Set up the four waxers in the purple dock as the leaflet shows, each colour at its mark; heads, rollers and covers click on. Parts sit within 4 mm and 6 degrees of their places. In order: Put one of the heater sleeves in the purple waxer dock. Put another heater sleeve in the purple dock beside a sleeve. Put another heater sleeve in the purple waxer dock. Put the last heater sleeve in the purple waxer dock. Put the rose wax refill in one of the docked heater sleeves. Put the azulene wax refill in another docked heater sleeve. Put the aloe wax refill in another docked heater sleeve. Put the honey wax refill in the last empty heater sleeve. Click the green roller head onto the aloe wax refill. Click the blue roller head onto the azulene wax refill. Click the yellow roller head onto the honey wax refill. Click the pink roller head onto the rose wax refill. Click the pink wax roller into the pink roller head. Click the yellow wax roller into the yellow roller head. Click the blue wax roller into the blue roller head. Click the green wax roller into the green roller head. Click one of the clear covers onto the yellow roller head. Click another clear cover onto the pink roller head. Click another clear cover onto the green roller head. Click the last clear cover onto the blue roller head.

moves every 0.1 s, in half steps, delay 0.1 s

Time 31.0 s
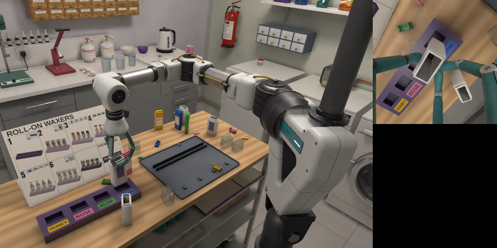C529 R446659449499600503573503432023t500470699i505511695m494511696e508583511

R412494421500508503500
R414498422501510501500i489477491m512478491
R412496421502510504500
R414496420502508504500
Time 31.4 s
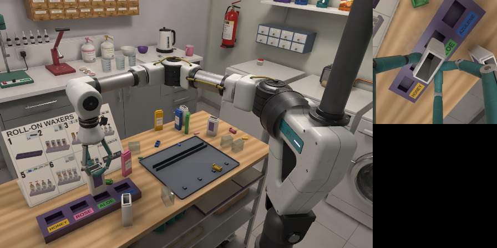C529 R429659435499600504570503428023t500470699i505511695m495511696e494583494

R414502422502508504500
R414506425502508504500
R420518431m511477491
R430528440
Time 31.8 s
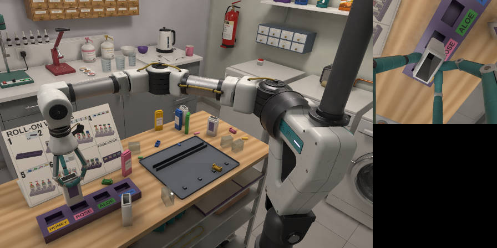C529 R413660421498600504565504425023t500470699i505511695m495511696e483584474

R448530453i490477492
R466524469
R482514484
hold
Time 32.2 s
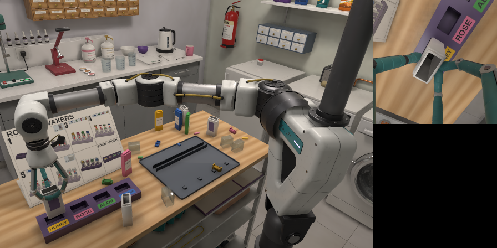C529 R402665412498600505565505424023t500470699i505510695m494510696e479586456

R501498499i491477492m510477491
hold
hold
hold
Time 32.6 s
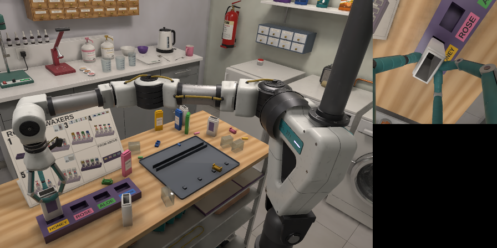C529 R401666411497600505565505424023t500470699i505510695m494510695e479587455

Ri492477493m509477492
hold
R506494500
hold
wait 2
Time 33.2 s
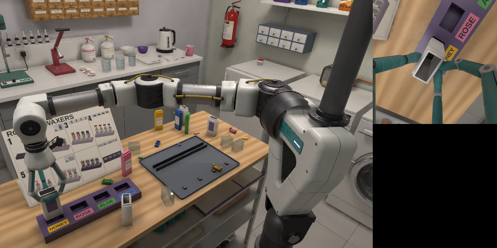C529 R401666412497600505565506424022t500469699i505510695m494510695e479587456

Ri494477493m508477492
hold
R504498496
R506500497
R506502497
R507502498
R506502497i495476493m507477493
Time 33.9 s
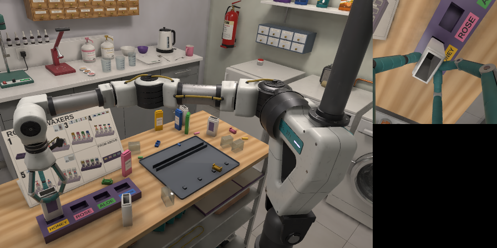C529 R401667411497600505565506424022t500469699i505510695m494510695e479587456

R506502497
R506504497
R504506498
R504508498t500533490m506477493
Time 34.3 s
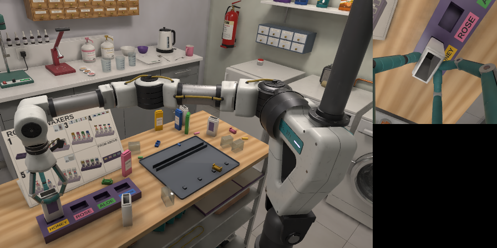C529 R401668411497600505565506424022t500469699i505509695m495509695e479587456

R504508498
R504508498
R504506498i496476494m505477493
R501506499
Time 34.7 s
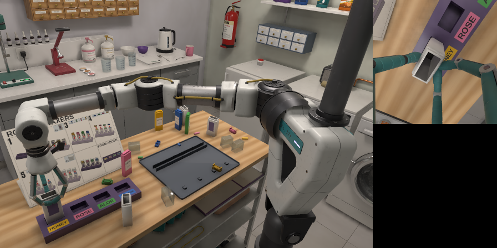C529 R402670411497600505565506424022t500469699i505509695m494509695e479589456

R503506497
R503506497
R504506498
R504506498
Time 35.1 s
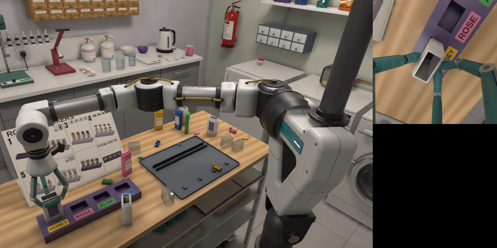C529 R401672411497600505565506424022t500469699i505509696m494509695e479589455

R503506500
R503508500
R504508498
R504508498
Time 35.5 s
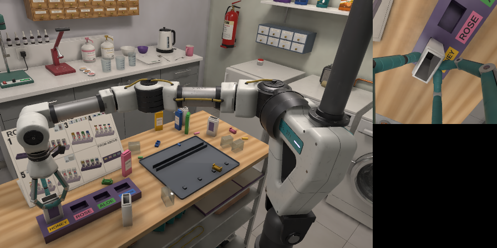C529 R401673411497600505565506424022t500469699i505509696m494509695e479590455

R504506498
R504504498
hold
R503496500
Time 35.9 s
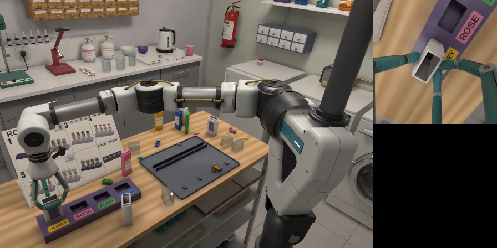C529 R402674411497600505565506424022t500468699i505509696m494509695e479591455

hold
hold
hold
hold
R503498497
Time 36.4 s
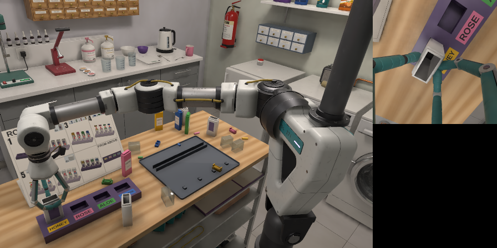C529 R401674411497600505565506424022t500468699i505509696m494509695e479591455

Rt500528492i493485495m506485495
Rt500511498i498493499m502493499
Rt500499500i501500500m499500500
Rt500498500m499500500
Rt500499500i502501500m498501500
Rt500499500i503501500m497501500
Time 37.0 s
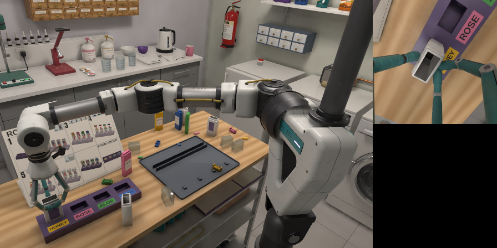C529 R401674411497600505565506424026t500465699i506510696m493510696e479591455

Rt500496500i507503501m493503501
Rt500489500i521508502m480508502
Rt500488500i524509503m477509503
Rt500493500i519507502m482507502
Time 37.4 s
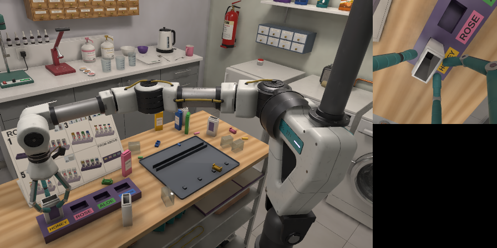C529 R401675411497600505565506424049t500457699i520515697m480515697e479591455

Rt500500501i509503501m491503501
Rt500503501m496501501
Rt500504500i502500501
Rt500504500
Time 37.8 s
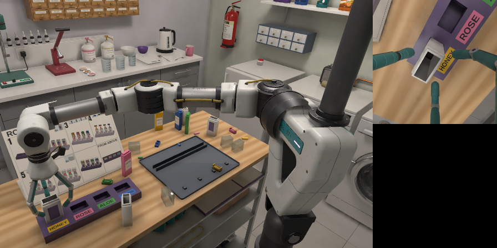C529 R401675411497600505565506424069t500455700i534520699m466520699e479591455

Rt500504499
Rt500502500
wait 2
R503476500
R504452501500498500500
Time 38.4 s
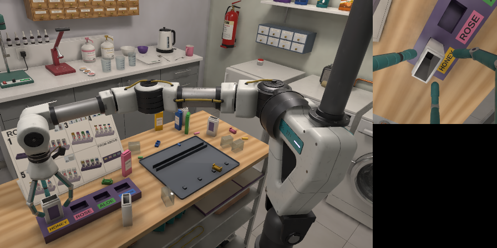C529 R401675411497600505565506424068t500459700i535520700m465520700e479591455

R516428503496492499500
R532418507496486496500t500498500i502501500m498501500
R553430513494476495500
R570450515494468495500
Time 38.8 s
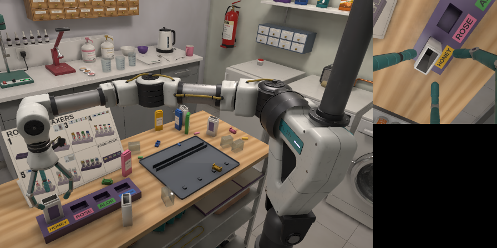C529 R403664412497600503568504427069t500459700i535520700m465520700e480586460

R580476516496462496500
R583490516497460497500
R583498513500458497500
R583500513500458497500
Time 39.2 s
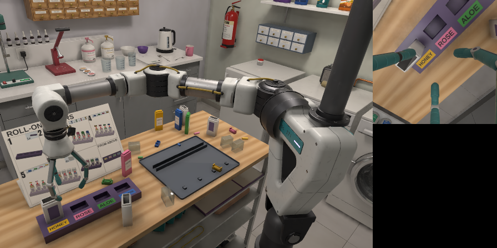C529 R416658414499600500582501443072t500458700i537521700m464521700e484584474

R583502513501458499500
R581502514501460499500
R581500514501460499500
R581500514500460497500
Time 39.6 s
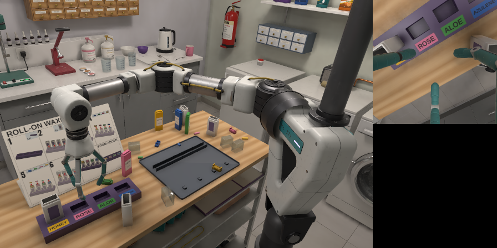C529 R431659417499600500594501467072t500458700i537521700m464521700e489585485

R581500514499458499500
R581502514499458499500
R580502513501458499500
R580502513501460499500
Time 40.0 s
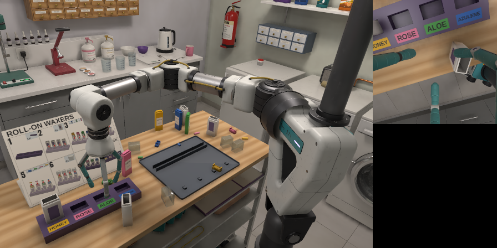C529 R445659420499600499600501492072t500458700i537521700m464521700e494585495

R574502510501462499500
R567504509499466499500
R550508507499474499500e521500524
R533512503501484499500
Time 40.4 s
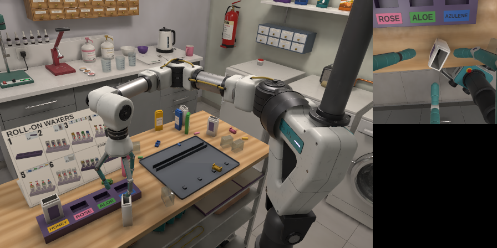C529 R458660422499600500599501516072t500458700i537521700m464521700e499586501

R517508499501492499500
hold
hold
hold
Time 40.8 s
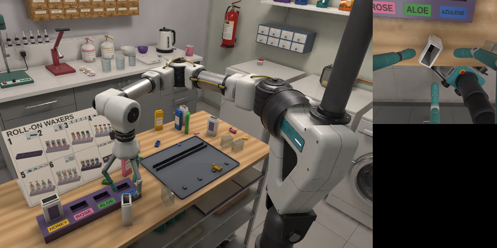C529 R462662422500600500597500524072t500458700i537521700m464521700e500586503

R501508499t500502500i498499500m501499500
R501522496t500506499i492496499m508495499
R501538496t500502500i499499500m501499500
R501548496500502500500
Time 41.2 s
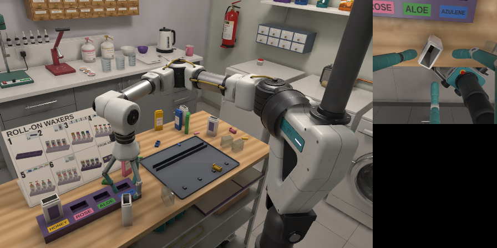C529 R462665422500600500597500524062t500461699i532519699m468519699e500586503

R501554496i503502500
R503552497
R503542497
R504528498
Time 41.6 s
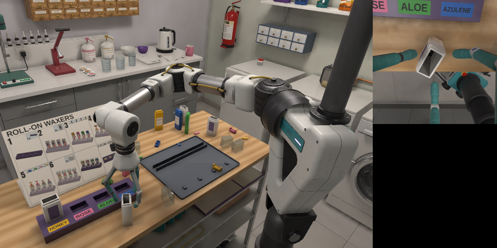C529 R462674422500600500597500523067t500460700i535520699m465520700e500590502

R504514498
hold
hold
hold
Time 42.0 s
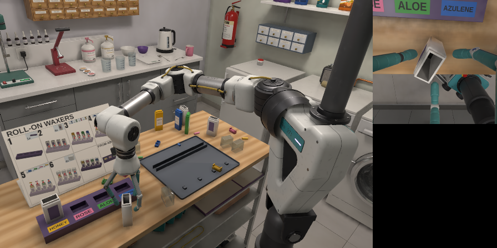C529 R462677422500600500597500523068t500460700i535520699m465520700e500592502

Rt500503500i498499500m503499500
Rt500505500i496498500m504498500
Rt500505500m504498500
Rt500505500i496497500m504497500
Rt500505500i496497500m504497500
Rt500505500i496497500m504497500
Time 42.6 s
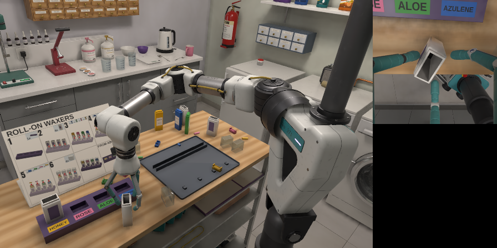C529 R462677422500600500597500523058t500466700i531518699m469518700e500592502

Rt500505500i496498500m505498500
Rt500505500i496498500m505498500
Rt500501500i496498500m505497500
Ri500499500m505497500
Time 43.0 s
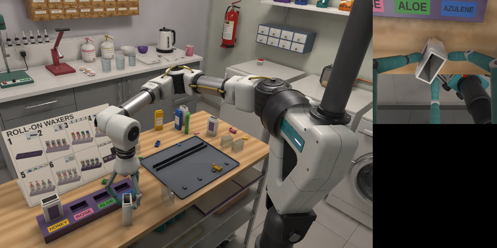C529 R462677422500600500597500523047t500471700i526515699m474516700e500592502

Ri501500500m505496500
Rm505496500
R501498499m505496499
Rm506496499
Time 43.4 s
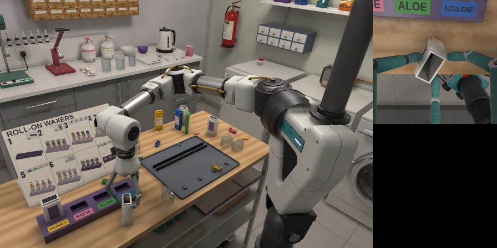C529 R462677422500600500597500523045t500469700i526515700m478514700e500592502

Rt500512497i487493497m513492496
Rt500522493i475485491m524484490
Rt500531489i467481486m532478484
Rt500530490i478483490m527475485
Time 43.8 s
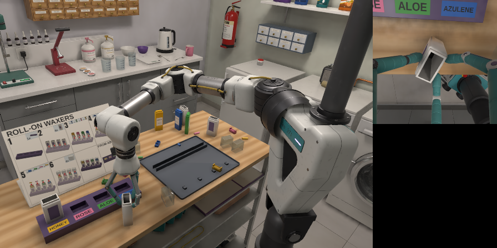C529 R462678422500600500597500523034t500471699i517512698m485514699e500592502

Rt500530490i487483494m517475489
Rt500528491i493481495m508474492
Ri494480495m507473492
Rt500529491i494480495m506473493
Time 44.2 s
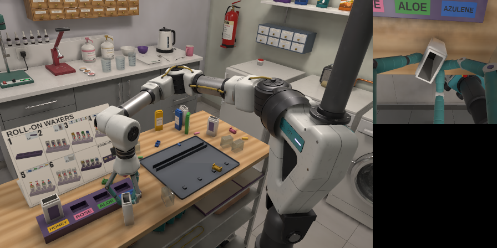C529 R462678422500600500597500523025t500471699i508512695m496512695e500592502

Ri495481496m505473493
Ri496481496m504473493
R503494497t500531490i497481496m503472493
R503476497i498481496m502472493
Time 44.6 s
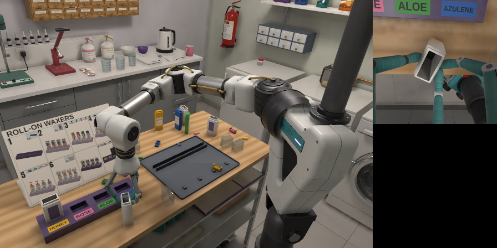C529 R462678422500600500597500523024t500470699i509510696m496511696e500592502

R503454497i499481496m501472493
R497434500500506500500
R494424503500514500500i501480496m501473494
R482430505500524500500
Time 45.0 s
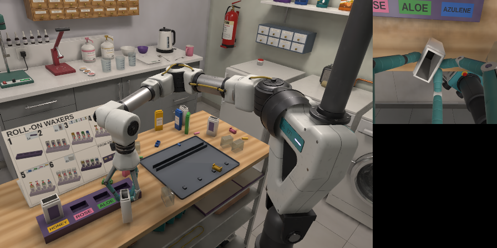C529 R462671422500600500598500522024t500468699i509509696m495509696e500590502

R473444506500532500500i502479496m500474494
R463466505503536500500e493482493
R459480501501538501500
R453490498503538503500
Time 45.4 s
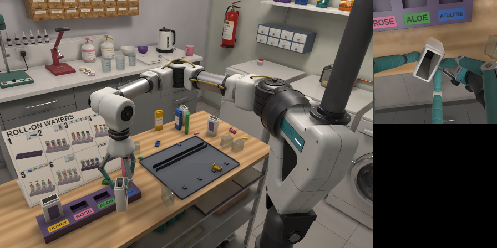C529 R457661423500600500600500504024t500467699i510508696m495509696e499586502

R450496498503540503500
R450498498503540503500
R450498498503540503500
R450496498502538504500
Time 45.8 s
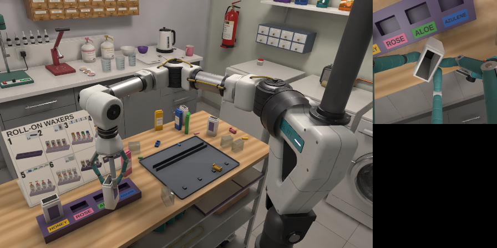C529 R448660424499600501598501480024t500467699i510507696m495508696e496585498

R450496498502538504500
R449496500502538504500
R452496500503538503500
R452496500502540504500t500534489i501481496m499475495
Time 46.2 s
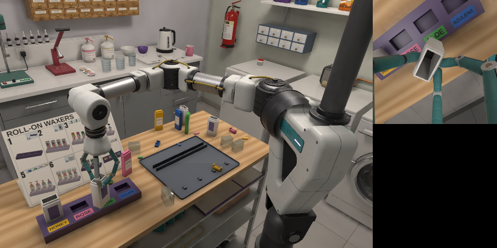C529 R439660424498600503590503457024t500467699i510507696m495508696e493585493

R452496497502540504500
R450496498502540504500
R452498497501538501500
R453502498501534501500
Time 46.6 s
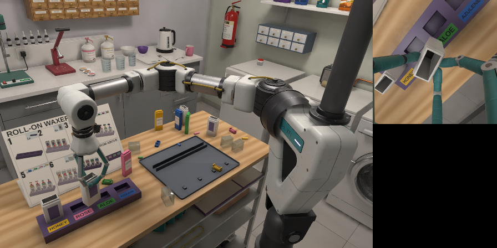C529 R429660424498600504576504436024t500468699i510508696m495509696e490585488

R456506498500528503500
R463514499502518504500
R469520499500510503500
R479520497501504501500
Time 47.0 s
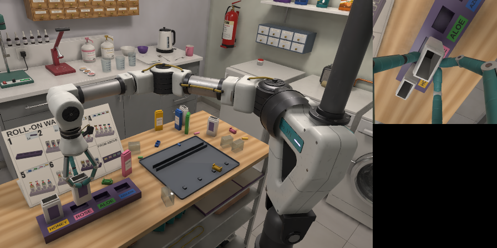C529 R421662425498600505563505423024t500468699i510508696m495509696e487586482

R486514498
R494508497
R499502499
hold
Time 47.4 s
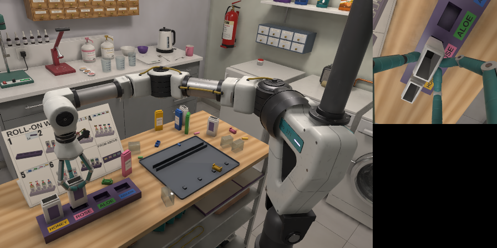C529 R417665425498600506562506422024t500468699i510508696m495509696e486587479

hold
hold
R503498497500502500500
R503500497499504499500t500535489
R501504496497506497500
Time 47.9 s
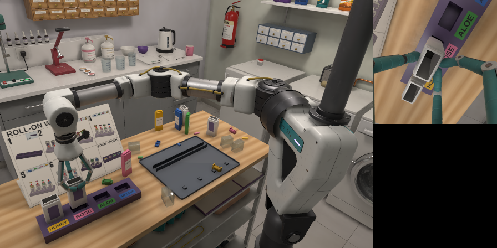C529 R417666425498600506562506421024t500468699i510508696m495509696e486588479

R501504496497506497500
R503506497
R504506496
R506506497
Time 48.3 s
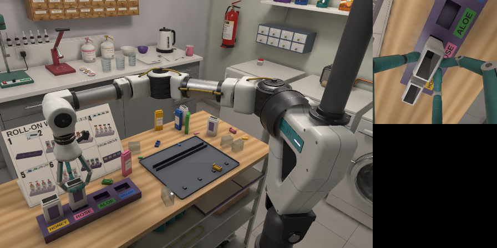C529 R417667424499600504559504419024t500468699i510508696m495509696e486589479

R504506498
R503506500
R503506500
R504506498
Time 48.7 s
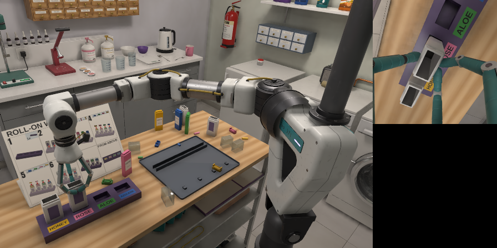C529 R417669424499600504559503419024t500468699i510508696m495509696e486589479

R503506497
R503506497
R501506499
R503506500
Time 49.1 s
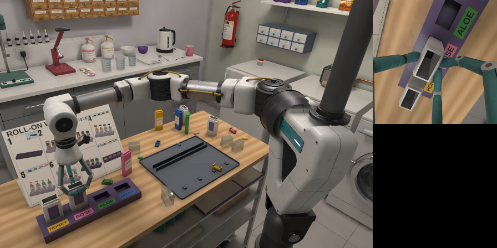C529 R417671424500600504559503419024t500468699i510508696m495509696e486590478

R504506498
R504506498
R503506497
R501506499
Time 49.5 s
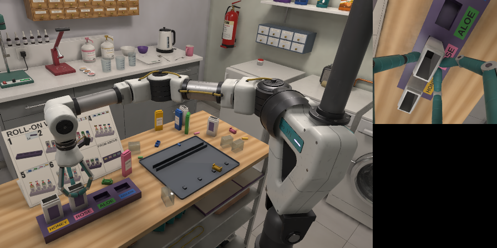C529 R417673424499600504559503419024t500468699i510508696m495509696e486591478

R503506497
R504508498
R504508498
hold
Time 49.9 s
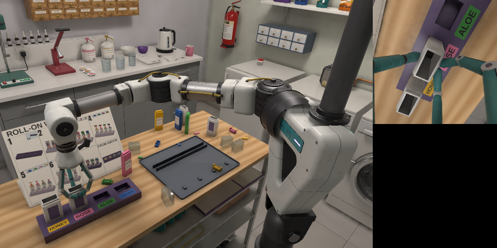C529 R417674424499600504559504419024t500468699i510508696m495509696e486592478

R501496499
R501496499
hold
hold
